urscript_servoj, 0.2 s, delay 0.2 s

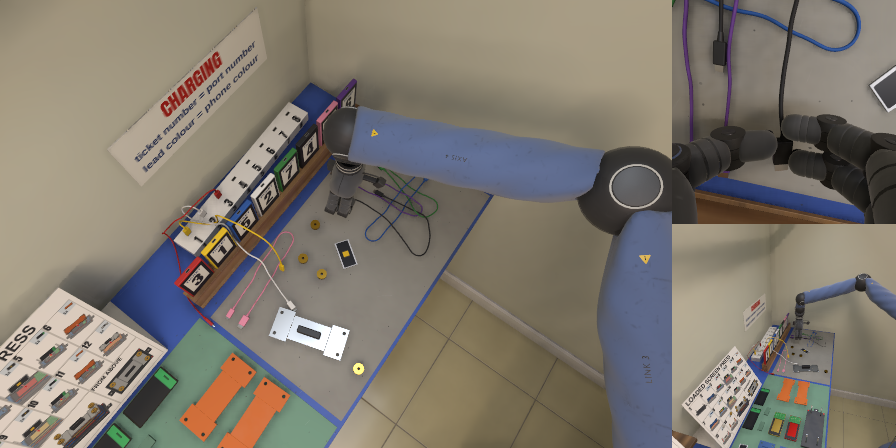R joints 32 111 -60 79 -68 22 13, 306 -1049 870, 0 0 -100, 58 81 0, 6, tips 0 -17 159, 15 7 161, -15 15 160. Torso joints 596. Base. Camera 427 -610 1880, -8 -35 -94, -98 19 1
servoj([0.5593, 1.9454, -1.0397, 1.3764, -1.1904, 0.3873, 0.2268])
rq_move(246)
set_thumb([0.000, -0.017, 0.159])
set_index([0.015, 0.007, 0.161])
set_middle([-0.015, 0.015, 0.160])
set_torso([0.596])
set_base([0.000, 0.000, 0.0000])

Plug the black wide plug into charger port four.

servoj([0.5604, 1.9496, -1.0403, 1.3808, -1.1870, 0.3897, 0.2160])
rq_move(255)
set_thumb([0.000, -0.012, 0.156])
set_index([0.015, 0.003, 0.158])
set_middle([-0.015, 0.012, 0.158])
set_base([0.000, 0.000, -0.0001])
